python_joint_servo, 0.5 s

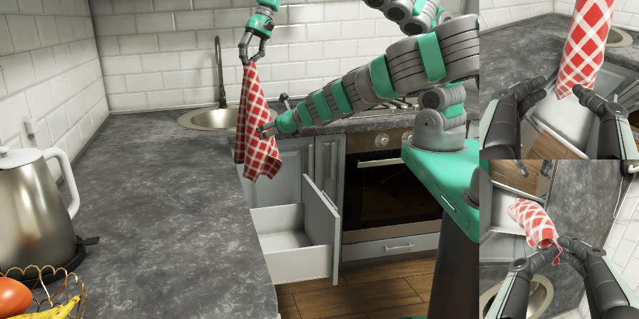R joints 53 4 -24 11 70 31 -47, 696 -192 1183, 36 24 -90, 75 49 44, 0, tips 0 -7 146, 12 5 147, -12 4 147. L joints -13 6 36 34 10 -4 -4, 629 -41 983, 61 -66 -45, -73 -68 1, 40, tips 0 29 145, 12 -28 147, -12 -28 147. Camera 598 1085 1324, 11 -93 -36, -99 -9 -6
right.servo_j([0.920, 0.078, -0.418, 0.185, 1.214, 0.535, -0.820])
right.gripper.move(0.000)
right.move_thumb(0.000, -0.007, 0.146)
right.move_index(0.012, 0.005, 0.147)
right.move_middle(-0.012, 0.004, 0.147)
left.servo_j([-0.233, 0.107, 0.634, 0.591, 0.168, -0.077, -0.076])
left.gripper.move(0.040)
left.move_thumb(0.000, 0.029, 0.145)
left.move_index(0.012, -0.028, 0.147)
left.move_middle(-0.012, -0.028, 0.147)

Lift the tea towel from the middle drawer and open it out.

right.move_thumb(0.000, 0.010, 0.137)
right.move_index(0.012, -0.008, 0.141)
right.move_middle(-0.012, -0.009, 0.141)
left.gripper.move(0.041)
